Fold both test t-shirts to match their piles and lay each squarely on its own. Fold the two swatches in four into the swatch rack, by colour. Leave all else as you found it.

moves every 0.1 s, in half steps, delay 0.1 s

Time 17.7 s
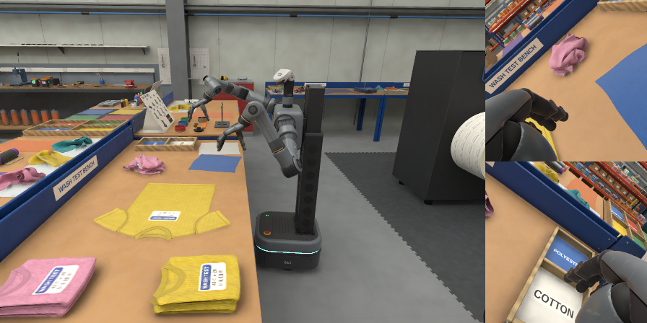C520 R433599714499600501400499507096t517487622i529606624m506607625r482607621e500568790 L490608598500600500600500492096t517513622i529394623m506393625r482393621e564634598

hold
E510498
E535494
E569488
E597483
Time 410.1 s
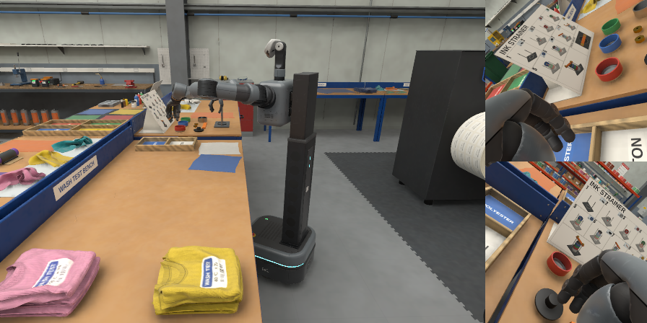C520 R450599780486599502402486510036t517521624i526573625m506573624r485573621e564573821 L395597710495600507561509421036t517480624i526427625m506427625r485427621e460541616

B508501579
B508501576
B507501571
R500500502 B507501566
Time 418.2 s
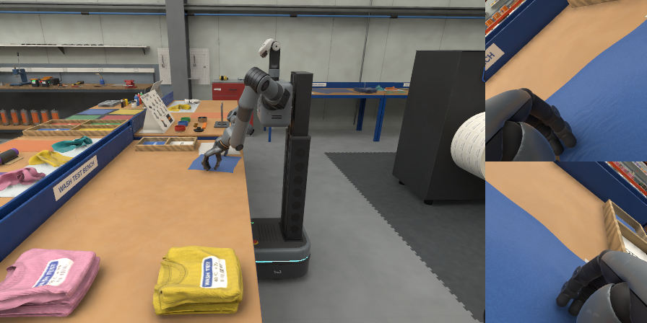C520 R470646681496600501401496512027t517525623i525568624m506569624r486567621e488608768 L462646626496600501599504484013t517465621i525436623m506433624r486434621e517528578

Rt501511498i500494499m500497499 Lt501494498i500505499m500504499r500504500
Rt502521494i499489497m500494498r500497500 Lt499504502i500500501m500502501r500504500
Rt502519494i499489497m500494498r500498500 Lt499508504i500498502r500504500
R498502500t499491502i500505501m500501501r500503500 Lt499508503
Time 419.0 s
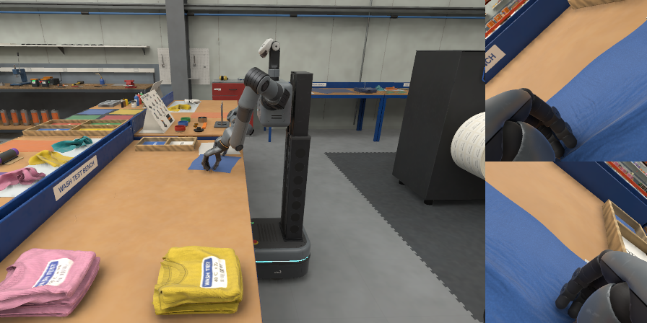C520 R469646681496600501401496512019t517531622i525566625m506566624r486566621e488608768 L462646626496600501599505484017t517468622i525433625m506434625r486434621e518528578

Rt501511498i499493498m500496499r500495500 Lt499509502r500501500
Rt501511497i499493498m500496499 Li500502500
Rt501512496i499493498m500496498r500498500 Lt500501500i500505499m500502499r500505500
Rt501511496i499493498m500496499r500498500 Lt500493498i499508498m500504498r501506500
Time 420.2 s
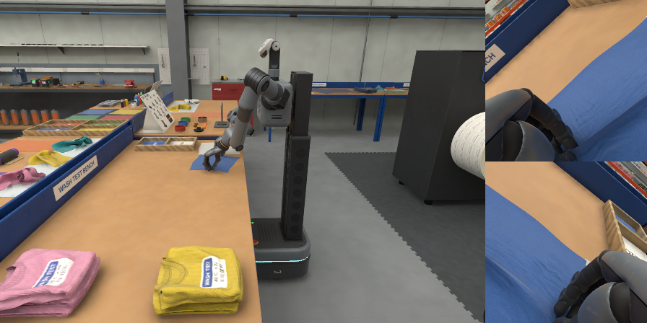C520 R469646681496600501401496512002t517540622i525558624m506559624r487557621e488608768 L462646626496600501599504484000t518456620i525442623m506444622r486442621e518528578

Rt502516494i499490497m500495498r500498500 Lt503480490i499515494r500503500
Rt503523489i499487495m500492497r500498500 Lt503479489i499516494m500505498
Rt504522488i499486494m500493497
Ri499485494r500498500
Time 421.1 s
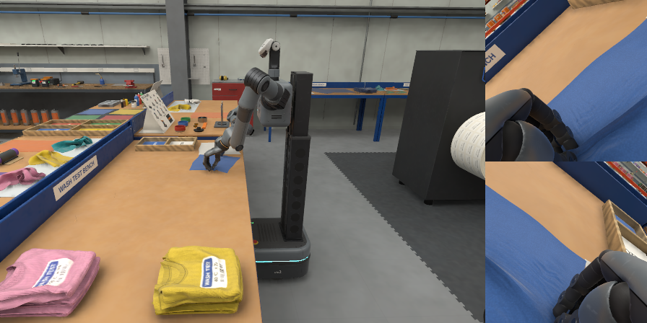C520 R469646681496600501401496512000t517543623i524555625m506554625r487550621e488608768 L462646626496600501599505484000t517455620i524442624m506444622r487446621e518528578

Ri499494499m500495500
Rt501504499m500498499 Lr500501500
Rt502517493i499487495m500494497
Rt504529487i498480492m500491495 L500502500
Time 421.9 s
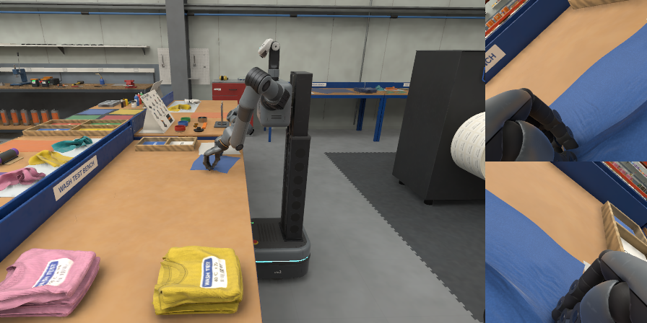C520 R469643681495600501401495512000t515547623i524551625m506551625r487548621e487607767 L462643625495600501599505484000t517455620i524442624m506445623r487447621e522527576

R494456497501500508500 L492454499500500504500
R492456497501500506500t502497500i500499499m500500499r500504500e477478490 L490456499
R492456495501500506500t502496500i500500499e433426485 L488458497500502504500
R491456493501502506500i500499499e410386477 L487458493502504504500
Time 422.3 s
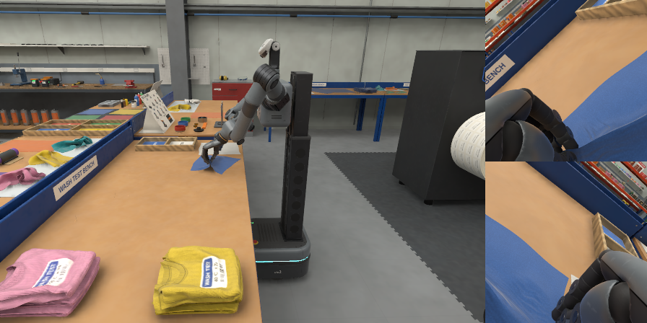C520 R468635680489599502401489512000t516546623i524552625m506551625r487548621e483604765 L460634625493600501598507484000t517455620i524442624m506445623r487447621e528524575

R489456491502504504500t502511496i499492497m500497498e423386470 L485458490502504502500
R489454489502504504500t504528487i499482492m500492496e445402468 L483458486500504502500
R489456487502504504500e461416468 L481458484500504504500
R490456483500504504500t503518492i499487494m500494497e471426467 L477458484500504504500
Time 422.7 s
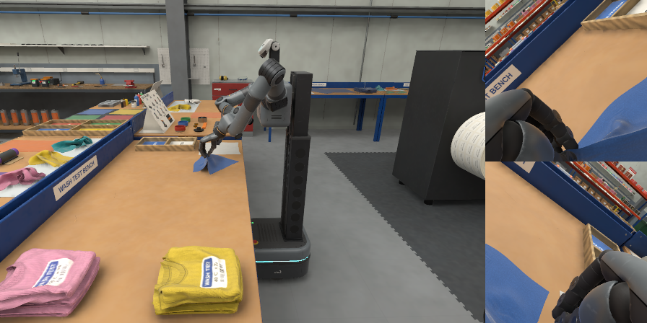C520 R465626678485599503402485514000t516545623i524552625m506551624r487552621e467582760 L457625623491600502598510481000t517455620i524442624m506445623r487447621e534518577

R488458479502504504500t503513495i499489496m500495498e477434468 L477460484500504504500
R488462479502504504500e483442468 L478464482502504502500
R488466477502504504500t503513495i499489496e489454467 L476468482502504502500
R488472477502502504500t502508497i499492497m500497498e493462469 L476474480502506504500
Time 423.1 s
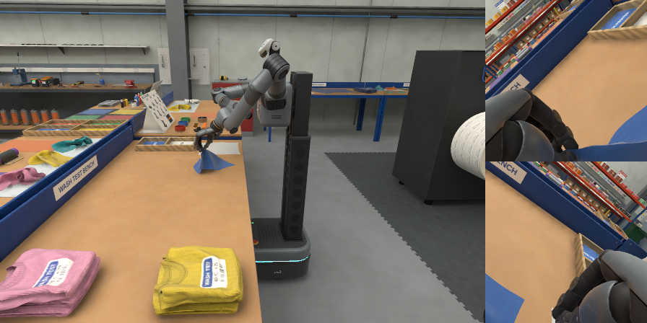C520 R463617674482598504403481517000t516545623i524553625m506551625r487552621e462567753 L452617619488599503597512478000t517455620i524442624m506445623r487447621e538514579

R486476477500504504500t502507497i499493497e495466471 L474478479500508504500
R486478475500506502500e497474472 L472480479500508502500
R487480473500506500500t503514495i499490496m500496498e499476468 L468480477500508500500
R487482469500506500500t504521491i499486494m500494497e499470466 L466480475500510500500
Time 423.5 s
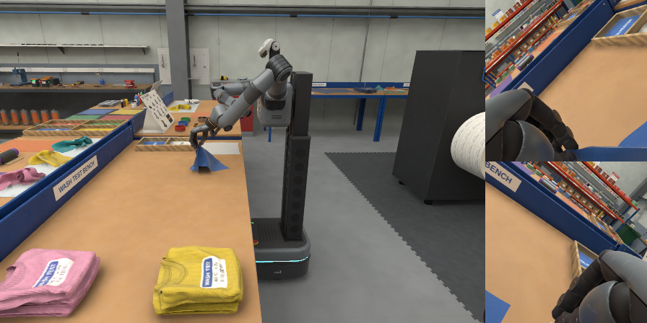C520 R460611669479598506404479520000t516544623i524552625m506551624r487552621e461560746 L446612615486599504595514473000t517455620i524442624m506445623r487447621e540516578

R487484467500508500500e500460458 L467484473500510500500
R488486463500508500500t503513495i499489496m500495498e502458458 L465484468500510500500
R488490461498508500500m500496498e506460456 L463488468500512500500
R488492461498506500500t503511495i499490496e508462459 L463492468500512500500
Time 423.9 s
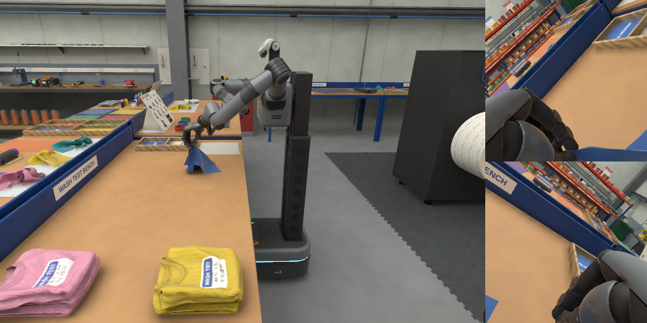C520 R457608662480598507406479525000t516546623i524553625m506551625r487552621e461552738 L439608609487599505593514466000t517455620i524442624m506445623r487447621e539519576

R489494469500504500500t502509496i499491496m500497498e510468463 L470494473500508500500
R492496477500504500500t502511496m500496498e507482475 L480496480500504502500
R497498488t504520491i499486494m500494497e506490482 L489496491500502502500
Rt504523489i499484493m500493496e503494492
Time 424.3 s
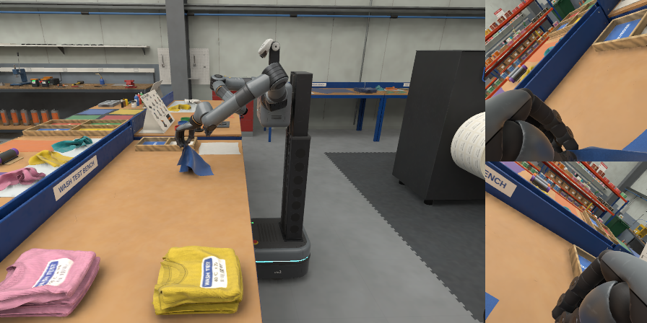C520 R454607655480598508407479529000t516545623i524552625m506551624r487552621e463545730 L432606603487599506590514459000t517455620i524442624m506445623r487447621e536524574

Rt504519491i499486494m500494497
hold
Rt504519491i499485494m500493497
hold
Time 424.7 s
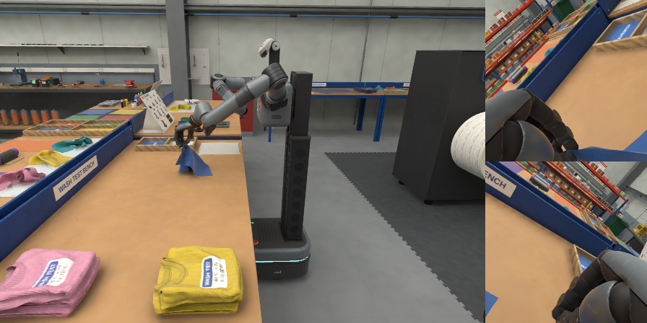C520 R455607654480598507407479529000t516546622i524553625m506551624r487552621e463545729 L432606602487599506590514459000t517455620i524442624m506445623r487447621e536524573

Rt504518492i499486494m500494497
Rt503515494i499488495m500495497 L500498500
Rt503514494
Ri499489495 L500500498
Ri499488495
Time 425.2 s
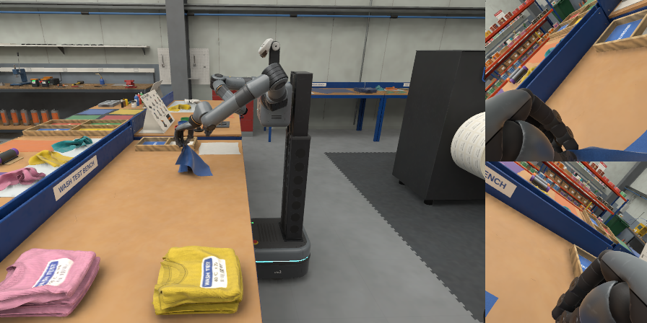C520 R454607654480598507407479529000t516546622i524552625m506551624r487552621e463545729 L432606602487599506590514459000t517455620i524442624m506445623r487447621e536524573

Rt504517493m500494497
Rt504518492i499487494
Rt503517493i499487495
Rt503516493
hold
Rt503513495i499489496m500495498
hold
Rt503511496i499490496m500496498
Rt502508497i499492497m500497498
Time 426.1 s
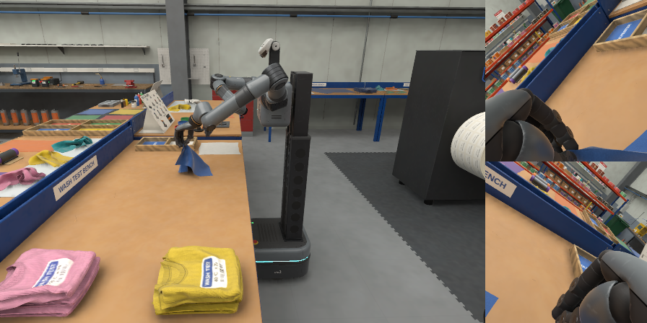C520 R454607654480598507407479529000t516545623i524552625m506551624r487552621e463545729 L432606602487599506590514459000t517455620i524442624m506445623r487447621e536524573

Rt502508497
Rt502510496i499491496m500496498
Rt503512495i499490496
Rt503514495m500495498
Rt503516493i499488495m500495497
Rt503514494i499489495
Rt503511496i499490496m500496498
Rt503516493i499488495m500494497
Rt504518492i499486494
Rt503516493i499488495
Ri499487495
Rt503516493
hold
Rt503514494i499488495m500495497
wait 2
Rt504516493i499487494m500494497
Rt504517492
hold
R500500500500496500500t503514494i499488496m500495498
R500504502500488500500t502506498i499493498m500497499e499484512
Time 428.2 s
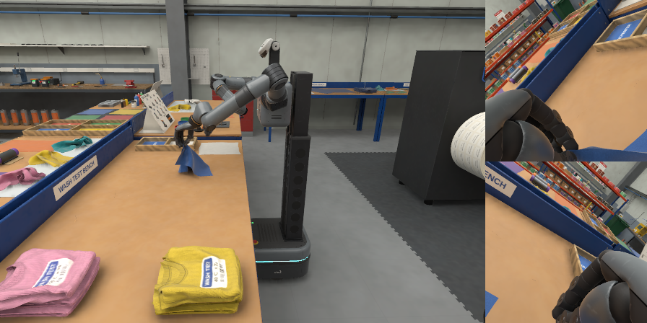C520 R454607654480598507407479529000t516547622i524553625m506551624r487552621e463545729 L432606602487599506590514459000t517455620i524442624m506445623r487447621e536524573

R502508504500478498500t501493501i500503499m500505500r499506500
R503510506501470494500t501490501i500504499m500505500r500505500
R503512508501466494500i501506500m500505500r500505500
R501514508501464494500t501493501m500504500r500504500e496488542
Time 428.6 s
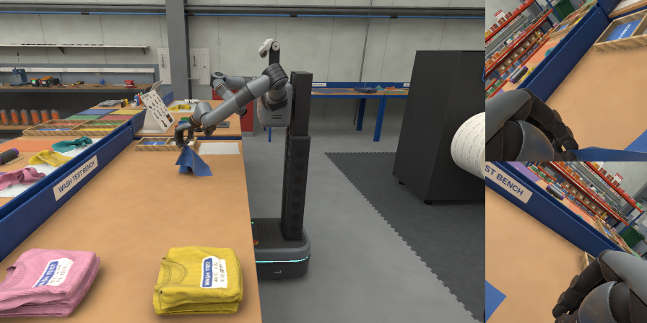C520 R455608655481598505403481515000t516541623i524555625m506555624r487556621e462542734 L432606602487599506590514459000t517455620i524442624m506445623r487447621e536524573

R503512508501464494500t500494500i500504500m500505500r500505500
R503512508501464494500i500504499
R503512508501466494500t500495500i500504500m500505500r500504500
R503512506501466494500i500504500r500503500
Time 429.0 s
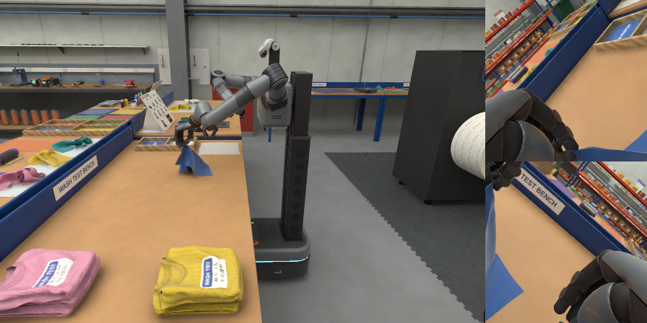C520 R456611656485599501402485488011t517533623i525560625m506560625r486561621e462540743 L432606602487599506590515459000t517455620i524442624m506445623r487447621e536524573

R503512506501466494500t500495500i500505500m500505500r500505500e502494540
R503512506501464494500e504492541
R503512506500464496500t500495500i500505500m500505500r500505500
R503514508501464494500
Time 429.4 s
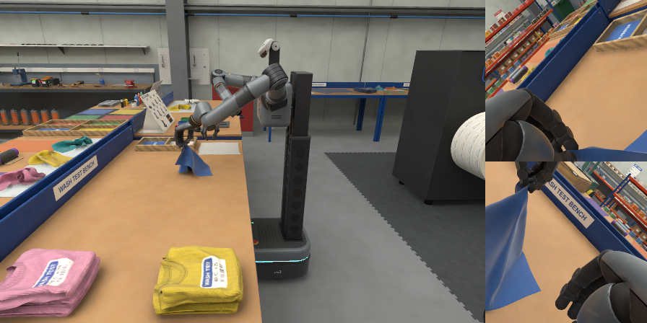C520 R456614657489599498408489463021t517528623i525566624m506566624r486566621e462539752 L432606602487599506590514459000t517455620i524442624m506445623r487447621e536524573

R503512506501470494500t500495500i500505500m500505500r500505500
R502508504498478496500t500495500i500505500m500505500r500505500
R500504502498486498500
hold
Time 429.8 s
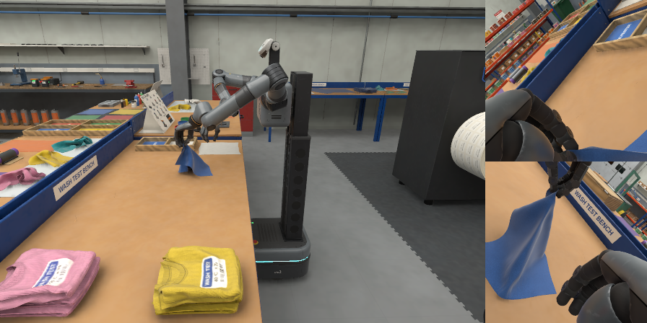C520 R457616659493600497418492443032t517523623i526572625m506571624r485572621e463540760 L432606602487599506590514459000t517455620i524442624m506445623r487447621e536524573

hold
hold
hold
R500500500e497528510
Re496556518
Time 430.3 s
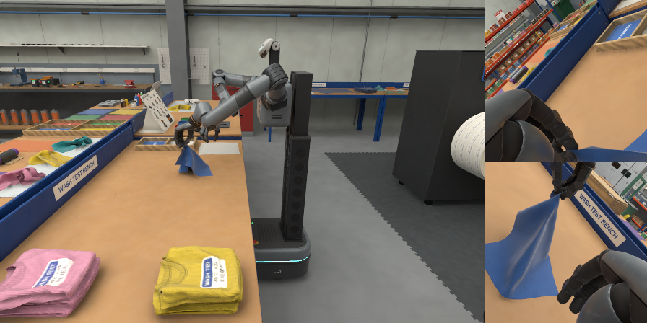C520 R457616659493600496420492441036t517521623i526573625m506573625r485573621e463540761 L432606602487599506590514459000t517455620i524442624m506445623r487447621e536524573

Re498570520
Re502578518
Re505576513
Re509574511
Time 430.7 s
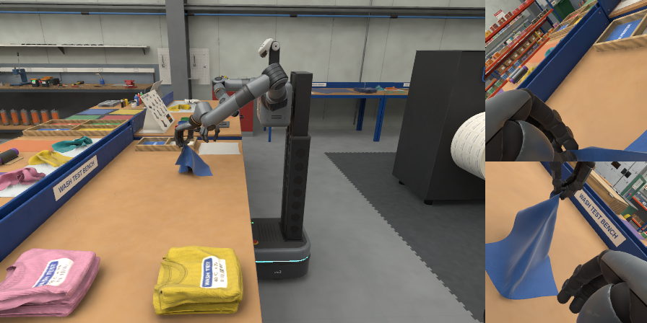C520 R457616659494600496420492441036t517521623i526573625m506573625r485573621e463554764 L432606602487599506590515459000t517455620i524442624m506445623r487447621e536524573

Re511568507
hold
hold
hold
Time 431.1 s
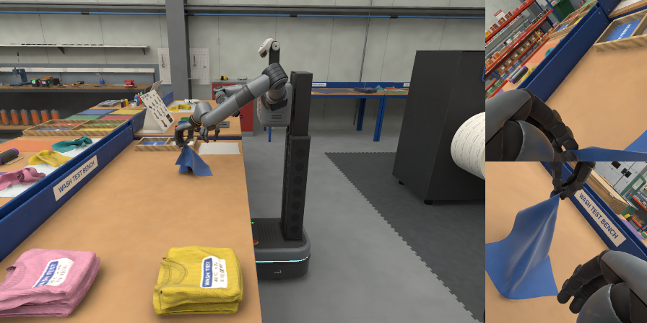C520 R457616659493600496420492441036t517521623i526573625m506573625r485573621e464567766 L432606602487599506590514459000t517455620i524442624m506445623r487447621e536524573

hold
R500500500500502500500 L507500495500496498500
R500498500500504500500 L515500489500492498500
R500498500500506500500 L522500480500488498500
R500498498502508500500 L529500475498484498500
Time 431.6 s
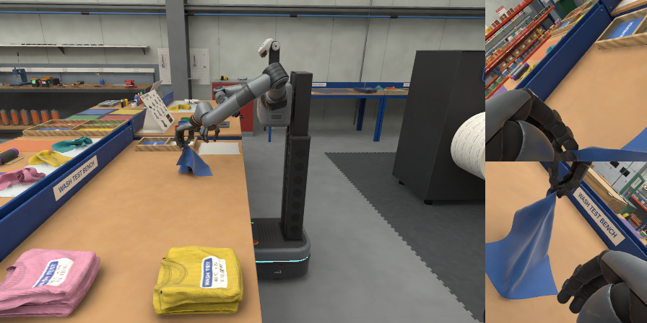C520 R457616659493600496419492442036t517521623i526573625m506573625r485573621e464567766 L433606601487599505591514462000t517455620i524442624m506445623r487447621e537523574

R500500496500510500500 L531502473498480498500
R500500498500510500500 L535502473500480498500
R498500498500508500500 L537504475500482498500
R498498496500508500500 L536504477498482498500
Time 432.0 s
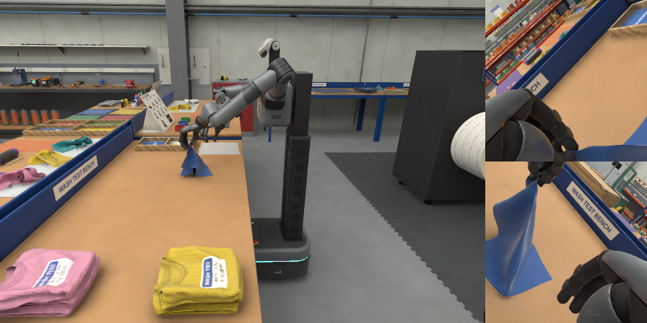C520 R457616658493600497415493448036t517521623i526573625m506573625r485573621e464567763 L440607595488599504596512475000t517455620i524442624m506445623r487447621e543518576

R500500496500508500500 L536506479498482498500
R500500496500508500500 L536506483498484496500i499518493
R501502494500508500500 L535506487500486496500
R501502492502508500500 L535508487500486498500
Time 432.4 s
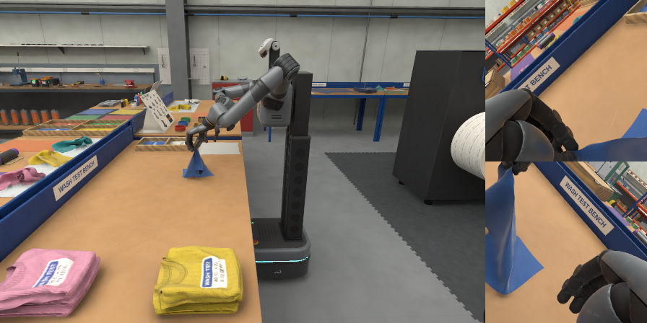C520 R457616657493600497412493453036t517521623i526573625m506573625r485573621e464568761 L447608591489599501599511487000t517455620i524442624m506445623r487447621e548514579

R501502492502508500500 L537510488500488498500t504477488m500506497
R501502492500508500500 L539514488500488496500
R501502490500506500500 L539514490498488496500
R499504492500506502500 L537514492498488498500r500501500
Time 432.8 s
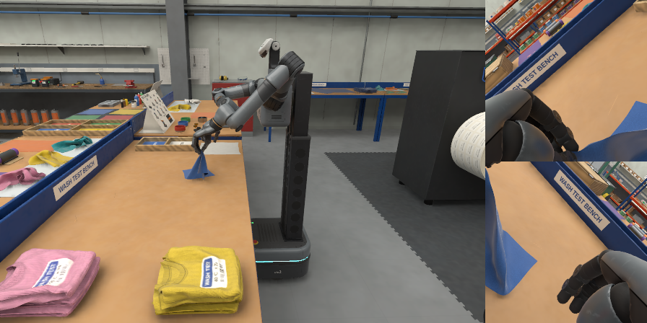C520 R457617655493600498409493458036t517521623i526573625m506573625r485573621e463569757 L456610588491600501600509497000t517455620i524443624m506445623r487447621e554512581

R499504492500506502500 L531512495500492498500
R501504494500504500500 L522508500500494498500
L512504499
hold
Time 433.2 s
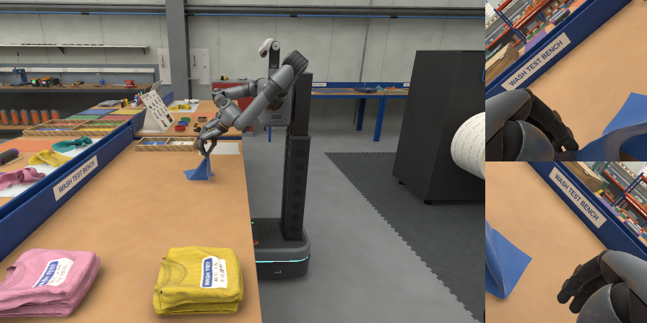C520 R457618654492600499408492462036t517521623i526573625m506573625r485573621e463570754 L462612587492600500600508504000t517455620i524443624m506445623r487448621e558511583

hold
hold
hold
hold
